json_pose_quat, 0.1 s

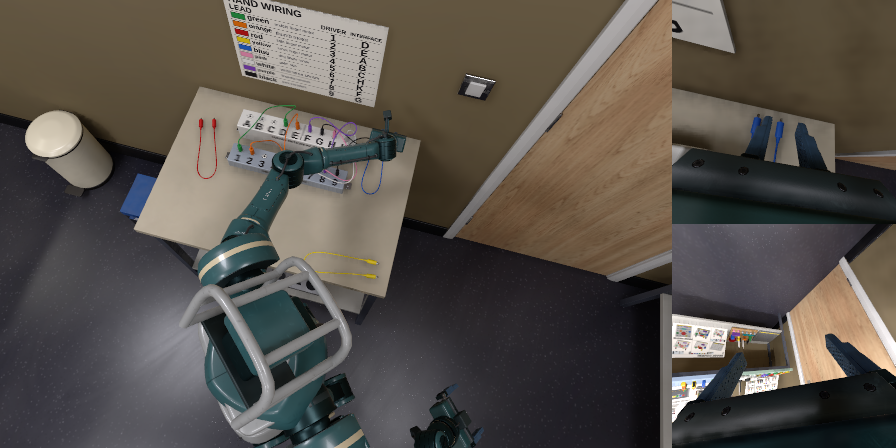R 410 -329 99, 71 0 -71, 0 100 0, 110. L 660 501 75, 48 52 -71, 74 -67 0, 33. Base. Camera 95 -113 1344, 19 30 -93, 89 -46 3
{"right": {"position": [0.410, -0.329, 0.099], "rotation": [0.383, -0.002, 0.924, 0.001], "gripper": 0.110}, "left": {"position": [0.660, 0.501, 0.075], "rotation": [0.155, -0.844, -0.375, -0.350], "gripper": 0.033}, "base": [0.000, 0.000, 0.000]}

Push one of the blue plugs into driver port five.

{"left": {"position": [0.661, 0.501, 0.073], "rotation": [0.154, -0.844, -0.375, -0.350], "gripper": 0.036}}
